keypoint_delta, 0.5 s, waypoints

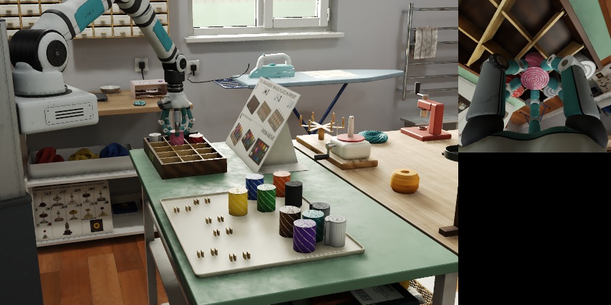R -200 500 1979, 0 100 0, -16 0 99, 47, tips 0 -31 146, 29 -9 146, 19 25 146, -19 27 146, -31 -10 146. Base. Camera 1396, 0 28 96, 100 1 0

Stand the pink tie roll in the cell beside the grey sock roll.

R502504499496500515503500487t500509496i487506494m492488495r510487493l514505495 B500500500
